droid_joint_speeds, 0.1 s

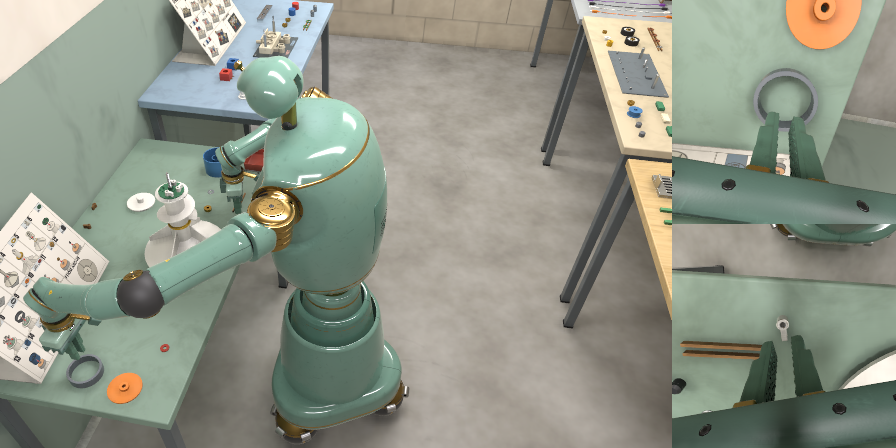R joints 45 46 -61 130 94 -123 97, 350 -185 759, 0 1 -100, -29 96 0, 16. L joints 109 57 -122 74 124 -78 33, 547 458 815, 0 0 -100, 4 100 0, 12. Torso joints 249. Base. Camera -220 1119 1992, 13 -72 -69, -98 -19 0

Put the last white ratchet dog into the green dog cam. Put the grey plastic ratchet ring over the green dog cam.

[0.00, 0.00, 0.00, 0.00, 0.00, 0.00, 0.01, 0.85, -0.20, -0.08, 0.02, -0.16, 0.01, 0.13, -0.04, 0.89, 0.000, 0.000, 0.000, 0.00]
